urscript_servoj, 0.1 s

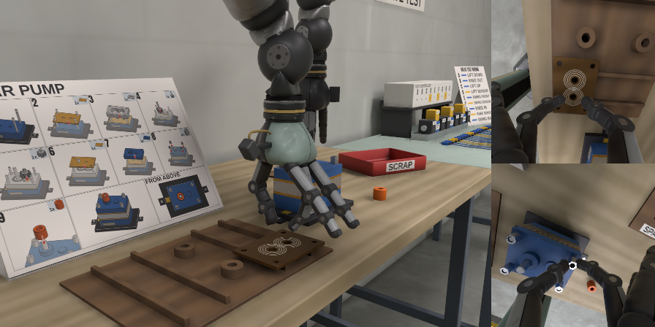R joints 94 10 -126 96 -54 1 -124, 476 -45 116, 0 0 -100, 48 -88 0, 7, tips 0 -14 144, 23 105 127, 0 11 146, -23 97 134. L joints 80 47 -122 121 -58 -26 -22, 343 229 66, 0 0 -100, 100 -1 0, 23, tips 0 21 145, 23 -103 129, 0 -20 146, -23 -103 129. Torso joints 928. Base. Camera -32 737 287, 65 -73 -21, -75 -66 -1
servoj([1.6458, 0.1762, -2.2002, 1.6763, -0.9459, 0.0096, -2.1633]) # right
rq_move(241) # right
set_thumb([0.000, -0.014, 0.144]) # right
set_index([0.023, 0.105, 0.127]) # right
set_middle([0.000, 0.011, 0.146]) # right
set_ring([-0.023, 0.097, 0.134]) # right
servoj([1.3883, 0.8259, -2.1380, 2.1134, -1.0040, -0.4596, -0.3887]) # left
rq_move(208) # left
set_thumb([0.000, 0.021, 0.145]) # left
set_index([0.023, -0.103, 0.129]) # left
set_middle([0.000, -0.020, 0.146]) # left
set_ring([-0.023, -0.103, 0.129]) # left
set_torso([0.928])
set_base([0.000, 0.000, 0.0000])

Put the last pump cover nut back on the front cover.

servoj([1.5882, 0.2130, -2.1213, 1.6663, -1.0202, -0.0362, -1.7332]) # right
rq_move(255) # right
set_thumb([0.000, 0.000, 0.138]) # right
set_index([0.023, 0.106, 0.126]) # right
set_middle([0.000, -0.011, 0.136]) # right
set_ring([-0.023, 0.100, 0.132]) # right
servoj([1.3854, 0.8241, -2.1389, 2.1105, -1.0013, -0.4614, -0.3905]) # left
set_ring([-0.023, -0.104, 0.128]) # left
set_torso([0.930])
set_base([0.000, 0.000, -0.0001])
